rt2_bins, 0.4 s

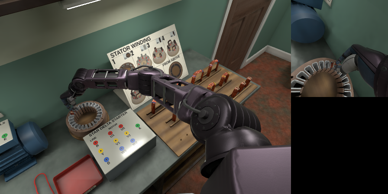R 557 -476 91, 7 15 -99, 93 -38 0, 0, tips 13 29 104, 14 44 106, 5 36 62, -8 34 55, -18 33 50. Base. Camera 210 4 674, 1 -67 -74, -100 3 -4

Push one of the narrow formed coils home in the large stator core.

0 128 128 124 128 128 128 255 128 132 128 128 127 128 128 128 128 128 128 128 128 128 128 128 128 128
